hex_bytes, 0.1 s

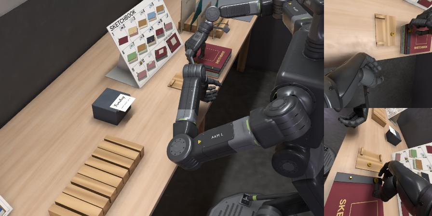R 154 962 1419, 0 100 1, -74 1 -67, 13, tips 17 27 107, 17 67 107, 7 43 74, -10 40 66, -21 39 60. L 217 927 1185, 83 38 41, 51 -82 -25, 18, tips 15 -30 125, 21 -64 126, 4 -63 126, -12 -64 122, -27 -66 109. Base. Camera 1016, 0 66 75, 100 0 0

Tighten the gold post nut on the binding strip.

8068078068017FC56DDDD8008008008008008008008008008008008008008008008017FD7FD800800800CF0800800800800800800800800800800800800800800800800800800
